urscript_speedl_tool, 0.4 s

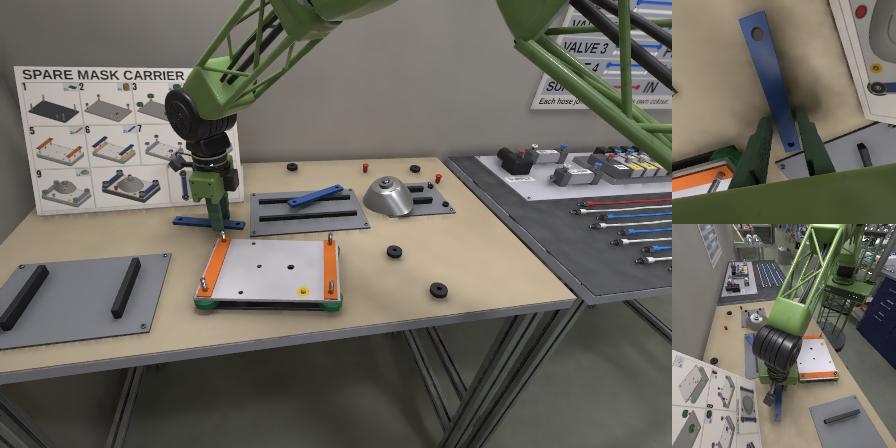R -220 442 595, 0 100 0, 6 0 100, 32. Base. Camera 446, 3 58 81, 100 -6 0

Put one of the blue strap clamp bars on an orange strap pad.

speedl(in_tool([0.001, 0.000, 0.002, 0.00, 0.00, 0.00]), a=5)
rq_move(177)
set_base([0.000, 0.000, 0.000])
